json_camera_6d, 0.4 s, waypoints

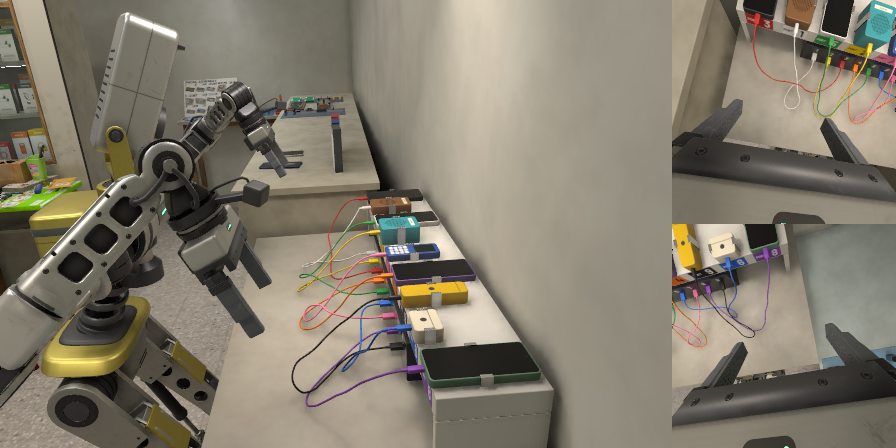R -103 101 644, 47 81 35, 5 37 -93, 110. L -142 -154 1295, 51 79 34, 5 37 -93, 110. Base. Camera 610, -6 -93 -37
{"right": {"position": [-0.103, 0.101, 0.644], "rotation": [0.882, -0.452, -0.134, 0.050, 0.374, -0.926], "gripper": 0.110}, "left": {"position": [-0.142, -0.154, 1.295], "rotation": [0.857, -0.495, -0.145, 0.055, 0.367, -0.929], "gripper": 0.110}, "base": [0.000, 0.000, 0.000]}

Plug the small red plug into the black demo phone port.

{"right": {"position": [-0.103, 0.101, 0.644], "rotation": [0.882, -0.452, -0.134, 0.050, 0.374, -0.926], "gripper": 0.110}, "left": {"position": [-0.153, -0.150, 1.288], "rotation": [0.852, -0.502, -0.146, 0.055, 0.364, -0.930], "gripper": 0.110}, "base": [0.000, 0.000, 0.000]}
